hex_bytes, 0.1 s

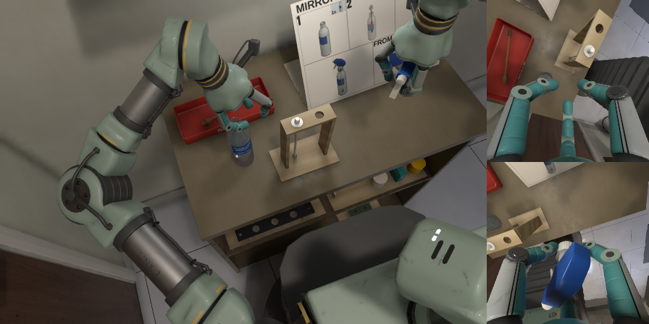R 260 595 439, 0 100 0, 87 0 -49, 27, tips 0 -25 145, 18 10 146, -17 9 146. L -47 619 397, 35 94 6, 91 -33 -25, 35, tips 0 26 146, 22 -12 146, -22 -13 147. Base. Camera 883, -9 90 42, 99 10 0

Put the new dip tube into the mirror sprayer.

800800800800800800E9D80080080080080080080080080083D89A83688C7B1871C07800800800800800800800800800800800800
